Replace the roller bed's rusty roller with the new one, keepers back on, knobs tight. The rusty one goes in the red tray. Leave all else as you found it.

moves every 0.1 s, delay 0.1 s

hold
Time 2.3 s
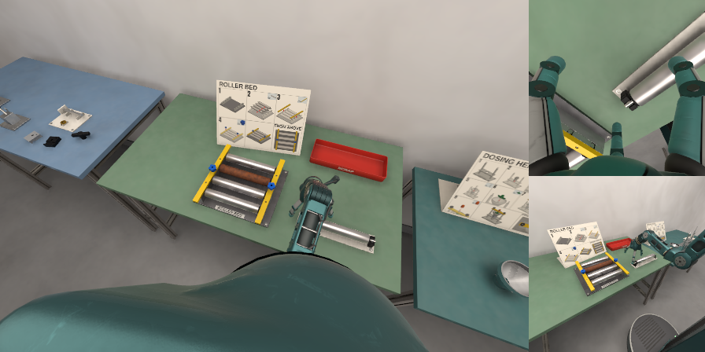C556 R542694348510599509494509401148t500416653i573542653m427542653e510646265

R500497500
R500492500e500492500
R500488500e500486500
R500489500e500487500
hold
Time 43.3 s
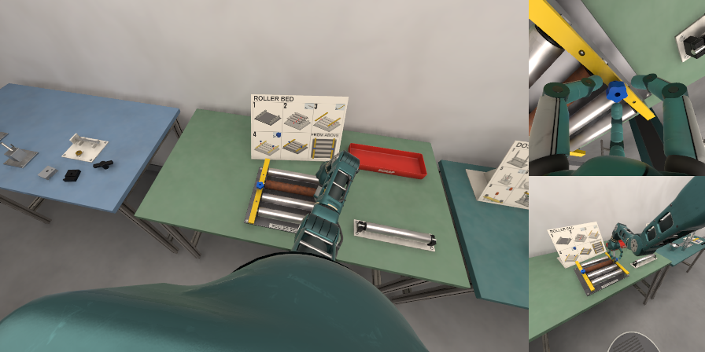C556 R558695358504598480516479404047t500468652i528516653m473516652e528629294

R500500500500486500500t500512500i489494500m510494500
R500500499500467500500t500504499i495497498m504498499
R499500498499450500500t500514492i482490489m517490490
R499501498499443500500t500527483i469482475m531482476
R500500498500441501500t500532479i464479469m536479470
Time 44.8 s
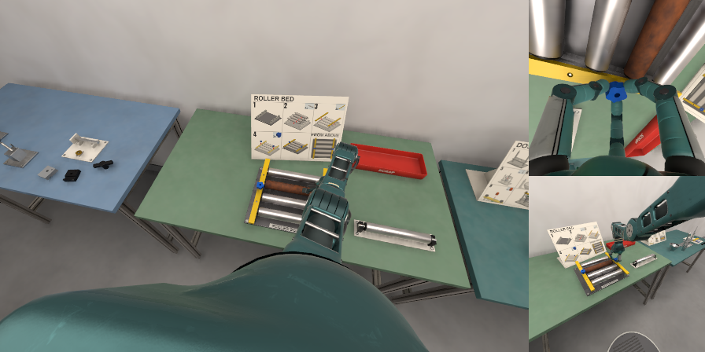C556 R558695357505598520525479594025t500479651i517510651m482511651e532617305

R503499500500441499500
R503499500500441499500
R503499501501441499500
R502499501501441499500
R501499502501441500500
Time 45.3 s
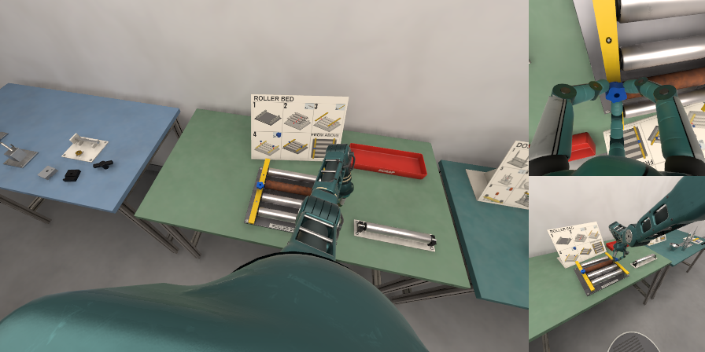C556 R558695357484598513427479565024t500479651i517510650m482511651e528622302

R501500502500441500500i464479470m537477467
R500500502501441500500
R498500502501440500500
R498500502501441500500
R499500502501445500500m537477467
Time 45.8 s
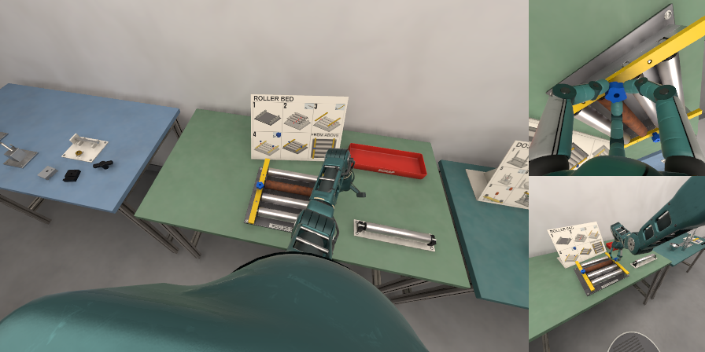C556 R558694357481598490410479462024t500479651i516510650m482511651e526628296

R499497501502466500500m537477467
R499493500502488501500m537477467
R499491500501498501500m537477467
R499492501m537477467
R500492501m537477467
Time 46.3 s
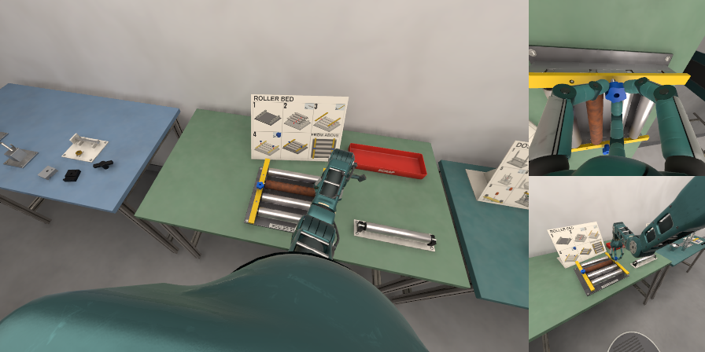C556 R558692357488598483442479421024t500479651i517510650m482511651e526629294

R500492501m537477467
Ri465479471m537477467
Rm537477467
Rm537477467
R500499500m537476467
Rm537476467
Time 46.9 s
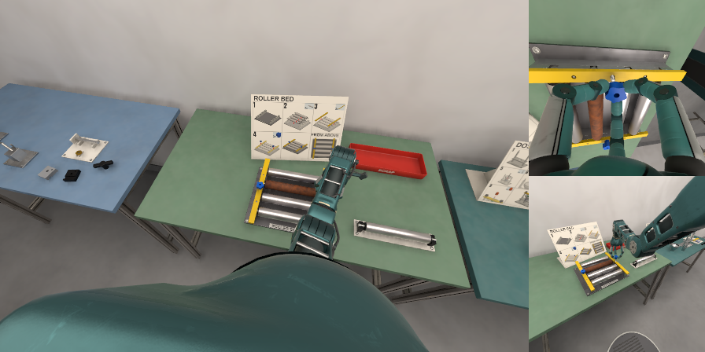C556 R558689358488598483441479422024t500479651i517510650m482511651e526629294

R501500499500502499500t500530481i467481474m535477470
R505501493502512497500t500525486i473484481m529480477
R509501485506523493500t500519490i479488488m522484484
R513502478513532489500t500515493i485491492m517486489
R515503474520538487500t500513495i488493494m514488491
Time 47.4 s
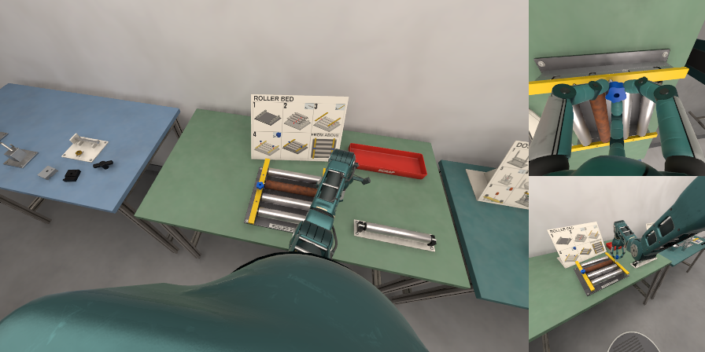C556 R561689354491599489427486433025t500478651i517510650m482511651e524633289

R515503473526539486500t500511496i490494496m512489493
R515504473529538487500t500510496i492495496m510490494
R515506474529537490500t500509496i493495497m509490494
R517508475528538494500i494495497m508491495
R519509474524541501500t500508496i494496497m508491495
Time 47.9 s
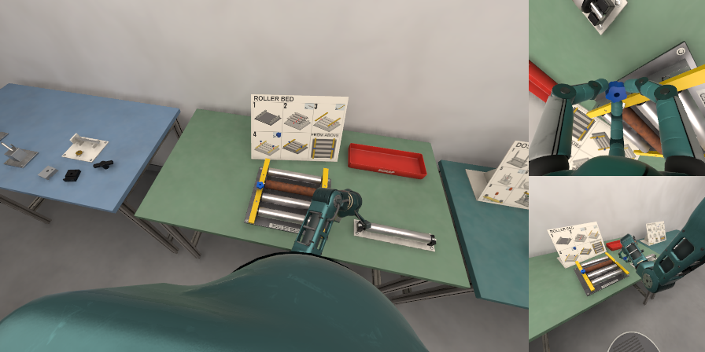C556 R570691342521592533402522501027t500477652i518510651m481511651e511646264

R521510472520543509500t500508497i495496498m507492496
R523511471513544516500i495496498m507492496
R523512472507544523500i495496498m507492496
R522513475502541528500i495496498m507492496
R521513476498539530500i495496498m507492496
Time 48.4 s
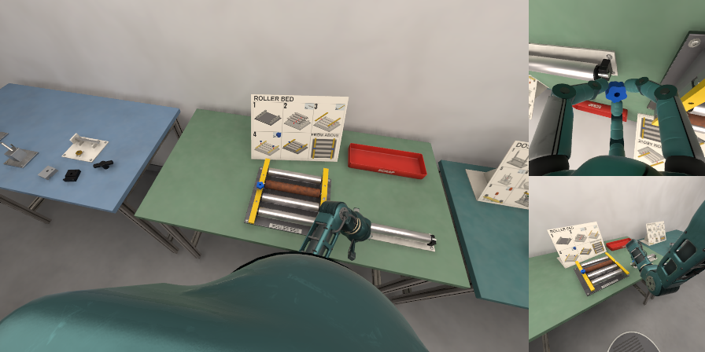C556 R582697326535586537434495575027t500477652i518511652m481511651e514646263

R519513478496536529500i495496498m507492496
R518514481496532527500i495496498m506492496
R514516485497524521500i495496498m506492496
R507519491498514512500i495496498m506492496
R502518495499506505500i496496498m506492497
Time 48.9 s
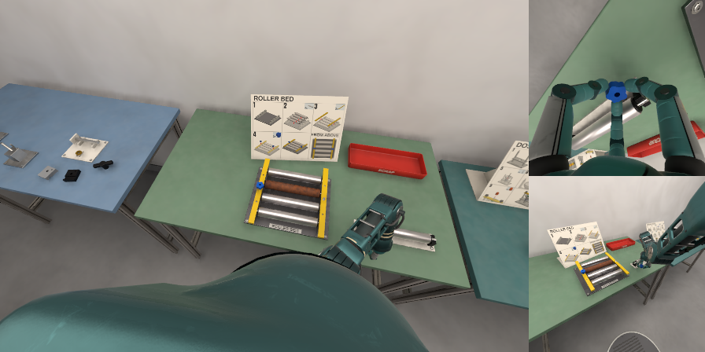C556 R590705314505598519498481598027t500477652i519511652m481511651e538634278

R499513498i496496498m506492497
R499507500i496496498m506492497
Rt500505498i499498499m504495498
Ri499498499m504494497
Rt500506498i498497499m505493497
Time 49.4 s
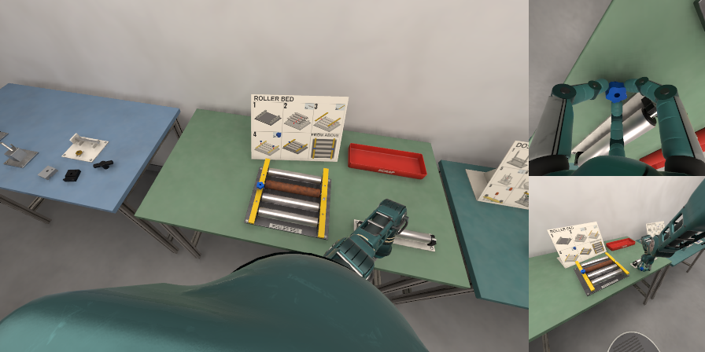C556 R591711313502598518505482598028t500477652i518511652m481511651e543630280

Rt500507497i496496498m506493496
Rt500503499i498498499m503497499
R500501501500500501500t500499500i501500500m500500501
R500501501500501501500m499501500
Rt500498500i502501500m499501500
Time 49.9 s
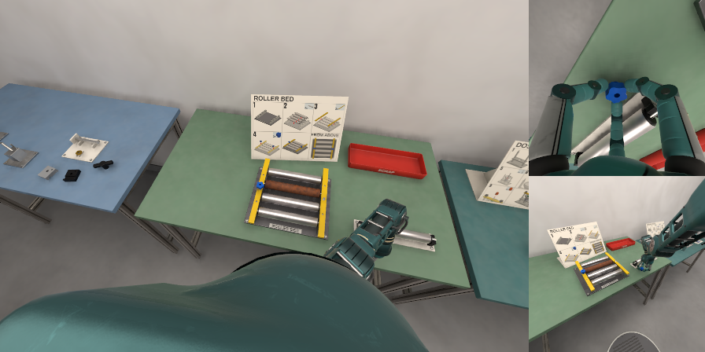C556 R591711313501598518505482598029t500477652i519511651m480512651e544630280

Rt500498500i502501500m498501500
R500499500t500496500i503502500m497502500
R500494500500501500500t500490501i509505501m491505501
R500488499t500486501i514508501m486508501
R496482502502503496500t500483500i517510501m483510501
